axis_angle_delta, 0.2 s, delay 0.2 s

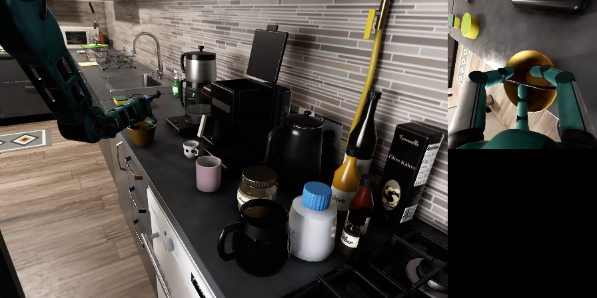R 406 479 987, 23 63 -74, -10 -74 -66, 36, tips 0 -26 152, 23 13 152, -23 13 152. Camera 127 -669 1407, 46 78 -42, 87 -49 3

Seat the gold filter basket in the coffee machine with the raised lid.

position: 0.0 0.3 -0.3; gripper: 3.5; thumb: 0.0 0.1 0.0; index: 0.0 0.0 0.0; middle: 0.0 0.0 0.0
